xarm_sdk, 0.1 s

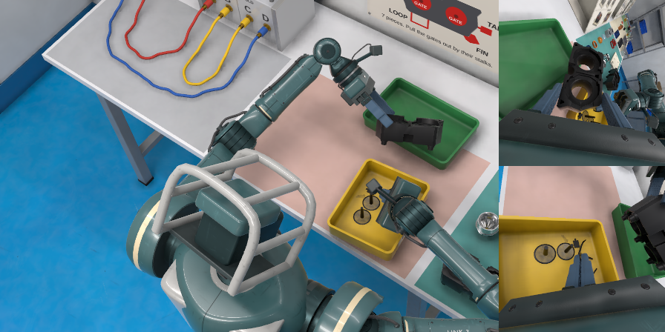R 434 -95 56, 46 55 -70, 85 -3 53, 1. L 587 -19 127, -13 -83 -55, -72 -30 63, 73. Base. Camera -365 -492 1594, 39 39 -83, 54 -83 -14
right.set_servo_cartesian([433.9, -95.3, 56.5, 143.0, -28.5, 107.5])
right.set_gripper_position(10)
left.set_servo_cartesian([586.6, -18.7, 127.3, 130.9, -33.5, -34.6])
left.set_gripper_position(567)
base.move(0.0, 0.0, 0.0)

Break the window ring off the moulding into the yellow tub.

right.set_servo_cartesian([433.2, -96.2, 55.6, 143.1, -28.3, 107.5])
right.set_gripper_position(2)
left.set_servo_cartesian([586.6, -18.5, 127.6, 130.8, -33.6, -34.6])
left.set_gripper_position(492)
